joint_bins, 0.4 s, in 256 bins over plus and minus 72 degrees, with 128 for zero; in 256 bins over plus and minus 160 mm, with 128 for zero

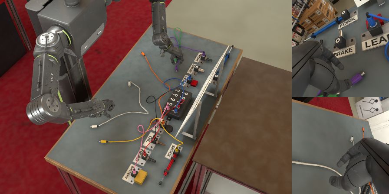R joints 90 60 -147 127 84 -10 -74, 275 -164 87, 29 14 -95, -45 89 0, 11, tips 13 23 105, 13 56 105, 5 36 62, -8 34 55, -18 33 50. L joints 65 66 -114 112 12 -60 113, 423 337 51, 0 1 -100, -89 -46 0, 13, tips 13 -22 105, 13 -57 105, 5 -37 62, -9 -34 55, -17 -33 50. Torso joints 790. Base. Camera 900 -897 1381, -31 55 -78, 89 46 -3

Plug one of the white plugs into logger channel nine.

115 137 143 121 147 93 105 35 128 128 128 128 128 128 128 128 128 128 128 128 128 128 128 128 127 128 127 128 128 128 40 128 128 128 128 128 128 128 128 128 128 128 128 128 128 128 130 128 128 128
